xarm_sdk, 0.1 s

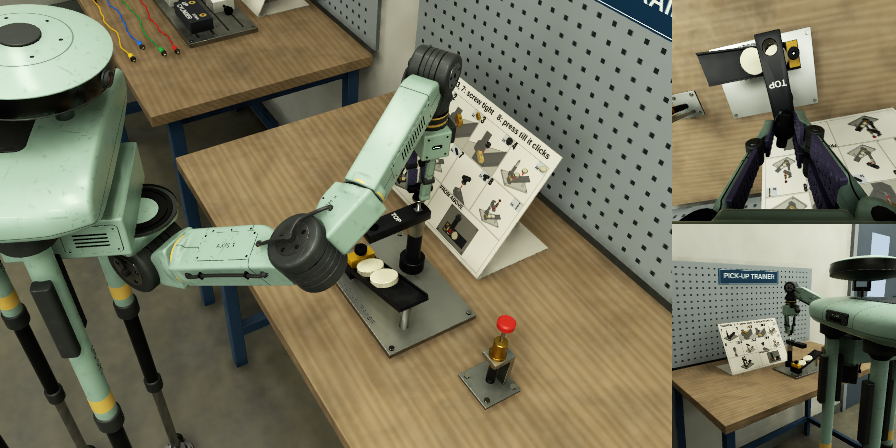R 731 56 230, 1 0 -100, -20 98 0, 23. Base. Camera 469 -876 1037, 8 72 -69, 99 -10 1
arm.set_servo_cartesian([730.9, 55.8, 229.6, 179.8, 0.4, -168.7])
arm.set_gripper_position(162)
base.move(0.0, 0.0, 0.0)

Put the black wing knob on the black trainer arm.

arm.set_servo_cartesian([730.9, 55.8, 227.6, 179.8, 0.4, -168.7])
arm.set_gripper_position(110)
